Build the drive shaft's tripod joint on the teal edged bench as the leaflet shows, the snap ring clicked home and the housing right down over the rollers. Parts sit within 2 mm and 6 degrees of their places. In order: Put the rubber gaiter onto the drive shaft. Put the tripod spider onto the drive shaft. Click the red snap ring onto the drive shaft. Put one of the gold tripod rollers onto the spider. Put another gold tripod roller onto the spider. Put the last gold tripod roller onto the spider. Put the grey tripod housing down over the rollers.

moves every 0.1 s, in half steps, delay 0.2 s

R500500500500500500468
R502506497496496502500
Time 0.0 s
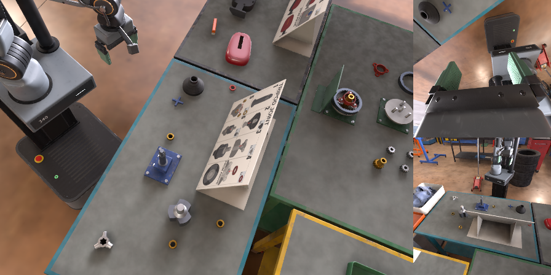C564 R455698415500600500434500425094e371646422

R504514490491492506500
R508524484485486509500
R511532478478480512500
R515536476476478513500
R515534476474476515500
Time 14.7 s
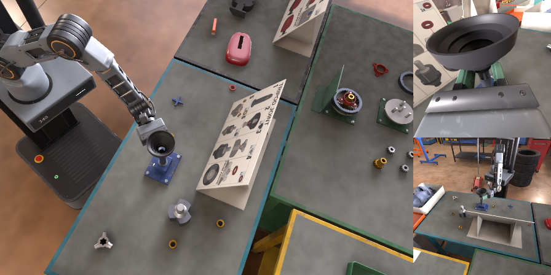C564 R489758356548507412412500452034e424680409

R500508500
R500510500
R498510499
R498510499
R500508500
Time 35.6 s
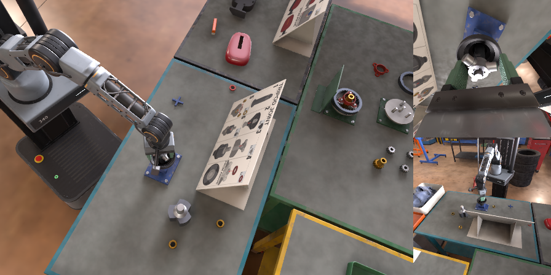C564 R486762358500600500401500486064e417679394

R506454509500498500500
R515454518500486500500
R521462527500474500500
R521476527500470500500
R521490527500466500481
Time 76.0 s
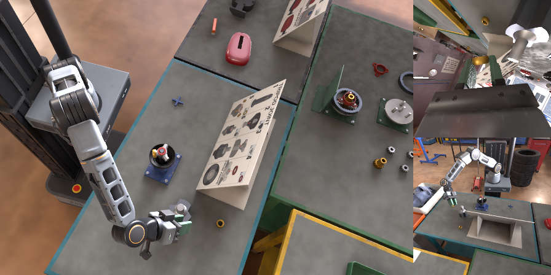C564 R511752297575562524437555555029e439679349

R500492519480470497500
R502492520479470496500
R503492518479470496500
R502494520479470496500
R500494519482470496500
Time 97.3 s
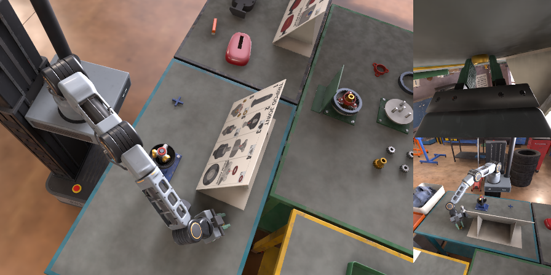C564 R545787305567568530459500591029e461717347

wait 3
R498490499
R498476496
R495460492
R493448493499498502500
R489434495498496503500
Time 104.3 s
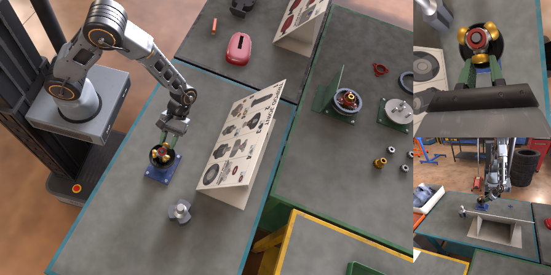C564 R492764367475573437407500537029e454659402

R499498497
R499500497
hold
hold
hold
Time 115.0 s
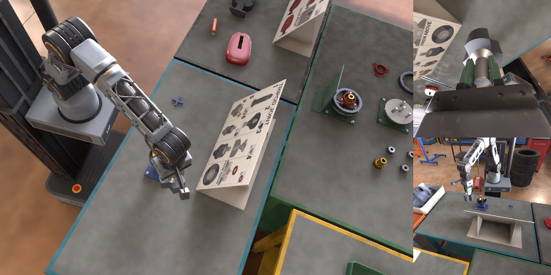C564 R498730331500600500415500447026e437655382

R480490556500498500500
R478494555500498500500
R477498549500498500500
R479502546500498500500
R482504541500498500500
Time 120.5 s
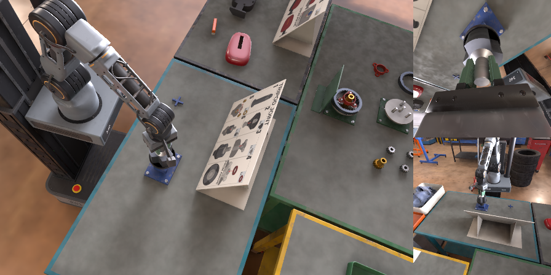C564 R487750359500600500417500444026e430649393

R499498502
R499500502
R500492500
hold
R500494500
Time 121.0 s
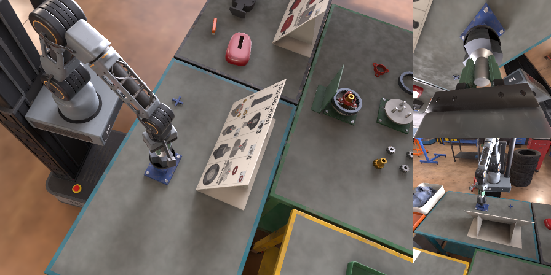C564 R487750359500600500417500444026e430649393

hold
hold
hold
hold
R499494502
R499496502
hold
R500498500
hold
R500500500
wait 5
R500494500
hold
hold
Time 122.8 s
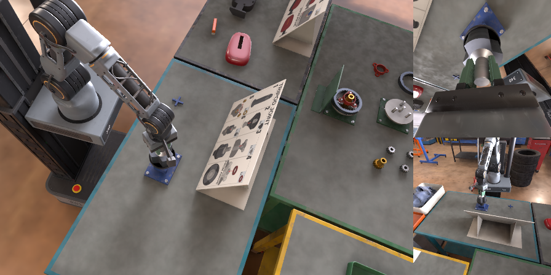C564 R487750359500600500417500444026e430649393

hold
R500492500
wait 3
R500500500500500500534
hold
hold
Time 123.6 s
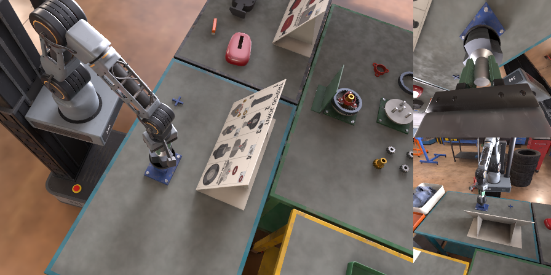C564 R488750359500600500417500444026e430649393

hold
hold
hold
hold
hold
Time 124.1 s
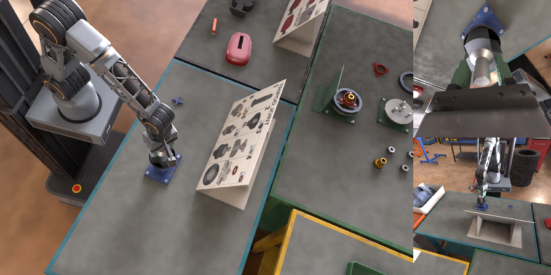C564 R488750359500600500417500444054e430649393

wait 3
R500502500
R500504500
R500500500
R500496500
hold
hold
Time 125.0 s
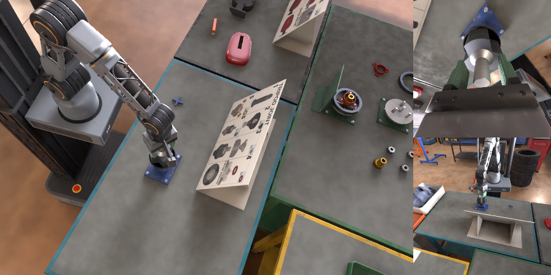C564 R487751359500600500417500444060e430649393

R500498500500500500534
R500492500
R500482500
R500472500
R500462500
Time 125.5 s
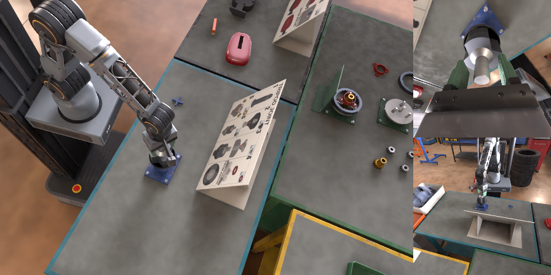C564 R487749359500600500417500444060e429649393

R500452500
R499444502
R498442503
R497440505
R496442510
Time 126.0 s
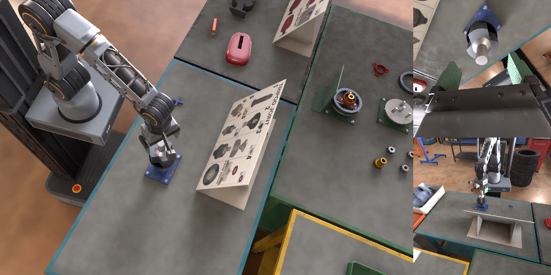C564 R487736359500600500417500444094e424647397

R493444515
R491450523
R486456531
R481462538
R481468542
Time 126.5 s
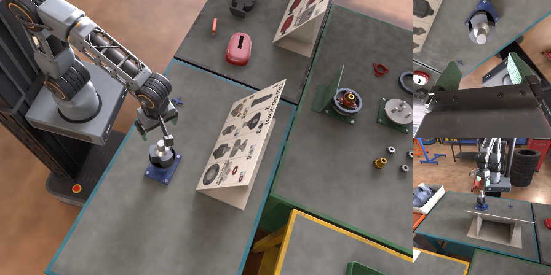C564 R485721363500600500417500444094e416646402

R480478540
R484486534
R486492527
R491496518
R496498510
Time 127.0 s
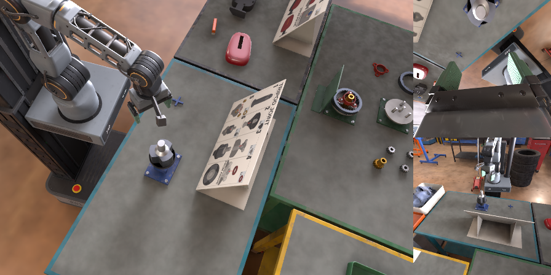C564 R480714374500600500417500444094e406646407

hold
R500500500
hold
hold
hold
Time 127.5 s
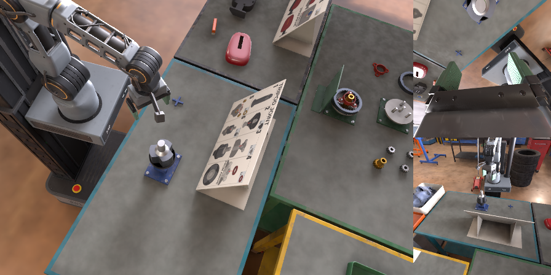C564 R479714376500600500417500444094e404646408

hold
hold
hold
hold
hold
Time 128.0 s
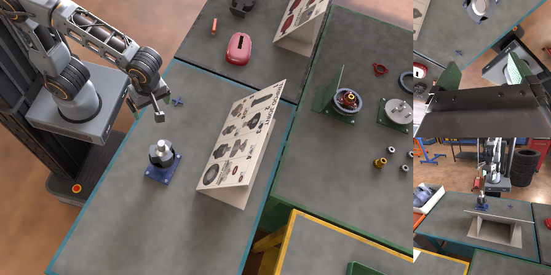C564 R479714376500600500417500444094e404646408

done
